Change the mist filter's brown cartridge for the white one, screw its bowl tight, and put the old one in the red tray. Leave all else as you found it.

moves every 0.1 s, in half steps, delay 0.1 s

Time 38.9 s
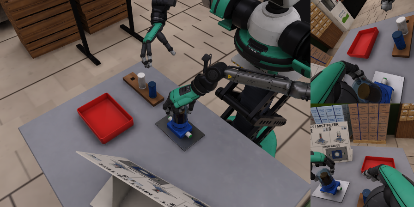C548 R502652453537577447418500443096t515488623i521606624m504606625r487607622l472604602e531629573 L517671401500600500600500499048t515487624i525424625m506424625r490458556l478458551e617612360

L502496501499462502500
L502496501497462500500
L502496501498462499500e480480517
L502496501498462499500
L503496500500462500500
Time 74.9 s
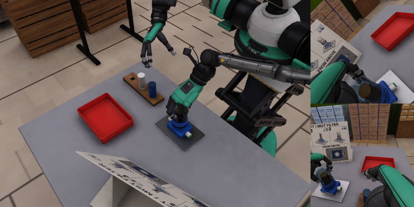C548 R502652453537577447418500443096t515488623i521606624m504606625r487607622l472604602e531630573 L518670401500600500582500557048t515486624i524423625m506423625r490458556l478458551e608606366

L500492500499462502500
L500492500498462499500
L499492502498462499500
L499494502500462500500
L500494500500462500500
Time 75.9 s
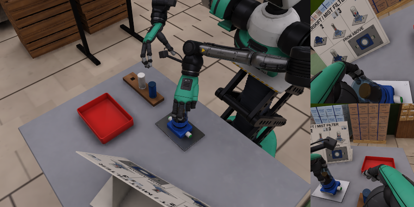C548 R502652453537577447418500443096t515488623i521606624m504606625r487607622l472604602e531630573 L518670401500600500527500596048t516486624i524422625m505424625r490457556l478458551e595603377

L500494500500462500500
L500494500500462500500
L500494500500460500500e478502526
L500494500500460500500
L500494500500462500500t504454483
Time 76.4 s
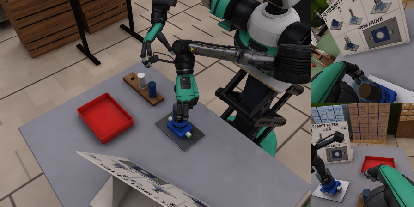C548 R502652453537577447418500443096t515488623i521606624m504606625r487607622l472604602e531630573 L519670401500600500492500600047t516485624i524422625m505424625r490457556l478458551e588605382

L500492500501462498500
L500492500501462498500
L500492500500468500500e486502519
L500492500500476500500
L501492498500486500500e495490514
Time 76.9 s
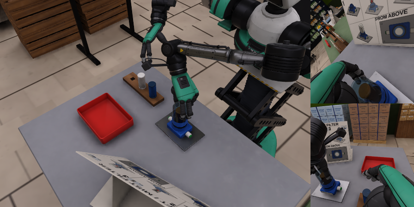C548 R502652453537577447418500443096t515488623i521606624m504606625r487607622l472604602e531630573 L518669401500600500461500592047t514485624i524422625m505423625r490457556l478458551e583607388

hold
hold
hold
Lt506460487i497521495m500518494
Lt502482497i499509499m500508498
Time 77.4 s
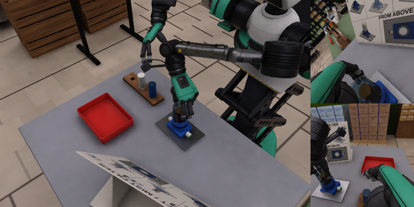C548 R502652453537577447418500443096t515488623i521606624m504606625r487607622l472604602e530630573 L518669401500600500457500590047t514485624i524423625m505423625r490457556l478458551e583606389

Lt500501500i500499500m500499500
hold
Lt500501500i500498500m500498500
L502498501t500501500i500498500m500498500
Lt500503500i500496500m500496500r500500501
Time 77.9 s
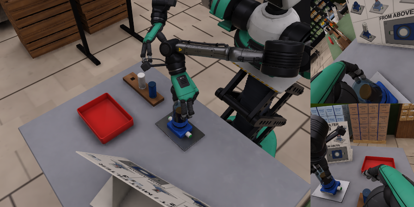C548 R502652453537577447418500443096t515488623i521606624m504606625r487607622l472604602e530630573 L518668401500600500457500590053t514489624i524420626m505421626r490457556l478458551e583606389

Lt501508499i500491500m501491500r500501502l500500503
Lt501510500i500487500m501487500r500502506l501502505
Lt501507500i500491500m501491500r500501504l500501503
Lt500502501i500497500m500497500r500503504l501502505
Lt500499500r500502504
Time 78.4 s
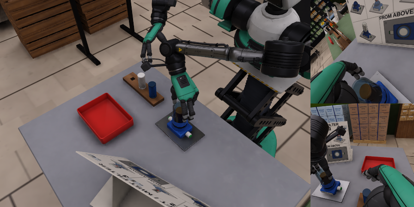C548 R502652453537577447418500443096t515488623i521606624m504606625r487607622l472604602e530630573 L518669401500600500457500590075t515499624i524408626m506408626r490459561l478460555e583606389

hold
L499502502500512500500l500500502
L496504502500530500500r500499501
L499504502500556500500r500499501
L502500501500580500500r500499501
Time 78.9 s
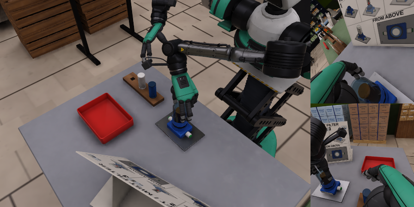C548 R502652453537576447418500443096t515488623i521606624m504606625r487607622l472604602e530630573 L518670401500600500471500596073t515497624i524409626m506409626r490460565l479461559e584606388

L503498500500594500500r500500501e553476448
L503498500500596500500r500500501
L501500498500596500500
L500502500502596501500e568502440
L500500500502596501500
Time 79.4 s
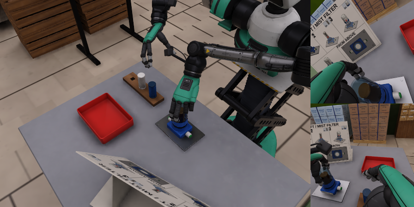C548 R502652453537576447418500443096t515488623i521606624m504606625r487607622l472604602e531630573 L518670401501600499554500584073t515497624i524409626m506409626r490460566l479461559e597602375

L501498498502596501500
L503500500502596501500e565528450
L500500500502596501500
L500500500501594498500
L500500497503590500500
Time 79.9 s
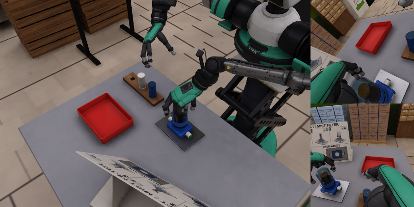C548 R502652453537577447418500443096t515488623i521606624m504606625r487607622l472604602e531630573 L518670401500600499599500511073t515497624i524409626m506409626r490460566l479461559e614607362

L500498497503588500500
L500500497502586501500e493564486
L498500499503588500500
L500502497501592498500
L498498499503596500500
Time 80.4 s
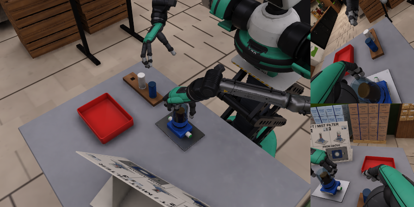C548 R502652453537577447418500443096t515488623i521606624m504606625r487607622l472604602e531630573 L518670400500600499576499435073t515497624i524409626m506409626r490460566l479461559e615622358

L500502500503598500500e431530533
L499502502500588500500
L498500506500564500500
L498502506501538498500
L499500502498516499500
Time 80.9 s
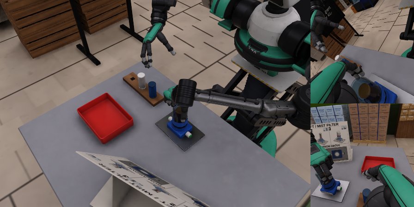C548 R502652453537577447418500443096t515488623i521606624m504606625r487607622l472604602e531630573 L517670401499600501513501401073t515497624i524409626m506409626r490460566l479461559e600629365

L500498500498504499500
hold
L500498500500500500500
hold
Lt500495500i499504500m500505500
hold
Lt500495500m500505500
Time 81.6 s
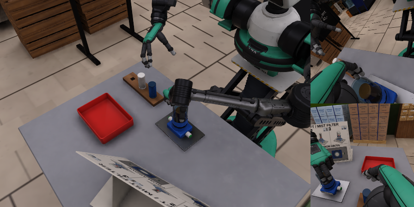C548 R502652453537577447418500443096t515488623i521606624m504606625r487607622l472604602e531630573 L517670401500600500509500400072t515496624i524409626m506410626r490460566l479461559e597629367

Lt500495500i500504500m500505500
Lt500495500m500505500
Li500504500m500505500
Lt500496500i500504500m500506500
Lt500501500i500504500m500506500
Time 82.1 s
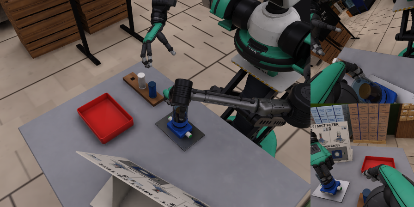C548 R502652453537577447418500443096t515488623i521606624m504606625r487607622l472604602e531630573 L517670401500600500509500400057t515489624i523415626m506419626r490460566l479461559e597629367

L502500501i500504500m500506500
Li500504500m501501500
Li500505500
Li500505500
Li500506500m500500499
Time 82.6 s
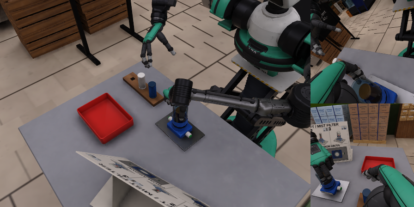C548 R502652453537577447418500443096t515488623i521606624m504606625r487607622l472604602e531630573 L517670401500600500509500400053t515491624i523422626m507423626r490460566l479461559e597629367

Lt501485499i500507499m499508498r500500499l500500499
Lt502467494i499515497m499516495r500500497l500500497
L501500498500496500500t504453486i498523494m499523492
L500498497500490500500r500500497l501500497
L500498497500480500500t505454485i497525493m500524492r500500497l501499498
L501498498500470500500l501499498
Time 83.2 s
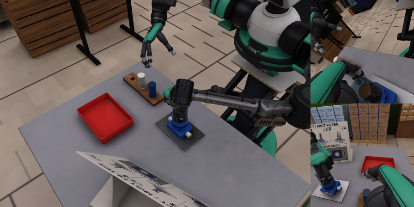C548 R502652453537577447418500443096t515488623i521606624m504606625r487607622l472604602e531630573 L517670401500600500514500401047t514487624i524424626m506425625r490460562l479461556e598629366

L501498498500464500500t506455485m499524491r500500497l500500498e531490480
L500498500500462500500
L500498500500462500500r500499497l500500498
L500496500500462500500t505457486i498524493m500523492l500499498
L501496498500462500500t504464491i498520495m501519494r500499498l500499498
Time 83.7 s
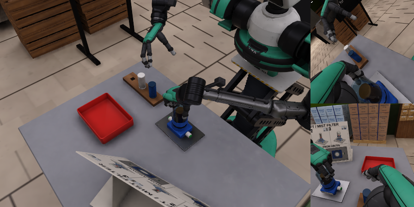C548 R502652453537577447418500443096t515488623i521606624m504606625r487607622l472604602e531630573 L517670401500600500546500411047t515487624i524424626m505425625r490460559l479460553e605628362

L501496498500462503500t504463490i498521495r499499498e530482487
L503496500500462503500t504458488i497523494m500522493l500499499
L503496500500462500500t505454485i497525493m499524491r499499499
L503496500500462500500r500498499
L500496500500462500500
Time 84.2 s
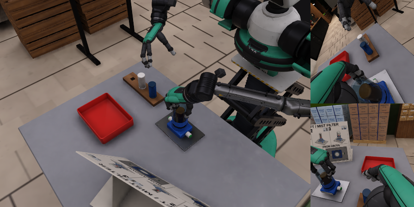C548 R502652453537577447418500443096t515488623i521606624m504606625r487607622l472604602e531629573 L517670401500600500573500432047t514487624i524424626m507425626r490458556l478458551e613624359

L502496501500462500500
L502496501500462500500e514472499
L502496501500462500500
L502496501500462500500
L503496500500462500500
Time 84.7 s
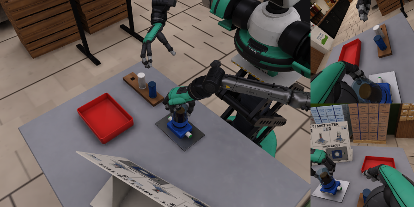C548 R502652453537577447418500443096t515488623i521606624m504606625r487607622l472604602e531629573 L517670400500600500592500462047t514487624i524424626m506425625r490457556l478458551e617618358

L503496500500464500500
L502498501500462500500
L502500501500462500500t505456486i497524493m499522492e496474510
L502498501500462500500t504464491i497520495m499518494l500500499
L502498501498462499500t505460488i497522494m499520493
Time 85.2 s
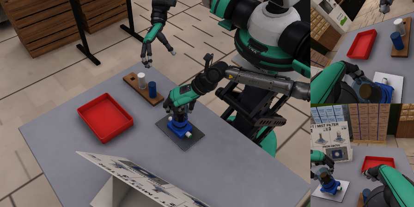C548 R502652453537577447418500443096t515488623i521606624m504606625r487607622l472604602e531629573 L518669400499600500600501495047t515487624i524424626m506425625r490457556l478458551e617613359

L500498500498462499500t505456486i497524493m500522492
L500498500500462500500t504454485i498525493m500523492
L502500501500462500500t503456486i498524493m500521492
L503500500500462500500t501464490i498520495m500517494
L500498500500464500500t502462490i498521495m500518494e480482517
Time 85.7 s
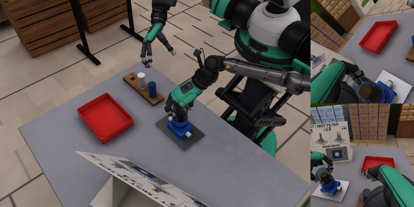C548 R502652453537577447418500443096t515488623i521606624m504606625r487607622l472604602e531630573 L518669401500600500595500530047t516487625i524424625m505426625r490457556l478458550e614609362

L500498500500464500500t502458487i498523494m500520493
L502498501498462499500t503453484i497525493m500522492
L502498501498462499500t502459488i497522494m500519493
L500496500500462500500t502462490i498521495m500518494
L500496500500462500500t501466492i498518496m501516495e476486521
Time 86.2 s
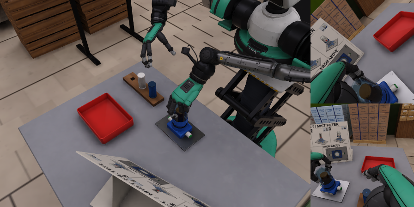C548 R502652453537577447418500443096t515488623i521606624m504606625r487607622l472604602e531630573 L518669401500600499579500561047t516488624i523424625m505426625r490457556l478458550e607606366

L500498500501464498500
L500498500501464498500
L502500501500462500500i498518496
L502500501498462499500
L502498501498464499500t502461490i498520495m499518494l500500501
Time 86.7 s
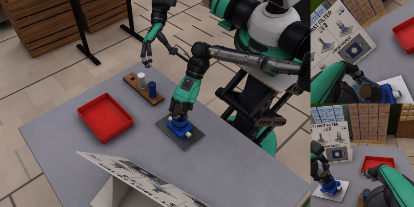C548 R502652453537577447418500443096t515488623i521606624m504606625r487607622l472604602e531630573 L518669401500600500554500584048t515488624i524424625m507426625r490457556l478458550e601604372

L502498501500464500500t503457487i498523494m499520493e475494526
L502500501500462500500t504453484i497525493m499522492
L500500500500462500500
L500500500500462500500
L500498500500462500500t503460489i498522495m500520494l501500499
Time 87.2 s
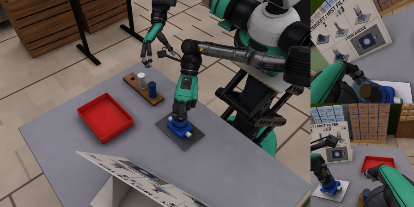C548 R502652453537577447418500443096t515488623i521606624m504606625r487607622l472604602e531630573 L518669401500600500522500598047t515487624i523424625m506426625r490457556l478458551e594603378

L502498501500464500500t502466492i498518496m500516495
L502498501500464500500
L500498500500462500500e478502526
L499498502500462500500
L499498502500464500500t503462490i498521495m500519494l500500501
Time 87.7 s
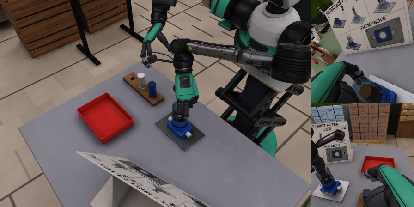C548 R502652453537577447418500443096t515488623i521606624m504606625r487607622l472604602e531630573 L518668401500600500487500599048t515488624i523424626m506425626r490457556l478458550e588605383

L502498501501464498500t503457487i498523494m500521492
L503498500501466498500t504454484i497525493m500523491
L501498498498472499500i497525493e488500519
L501498498498482499500t504456486i497524493m500521492
Lt502464491i498520495m500518494l500500499
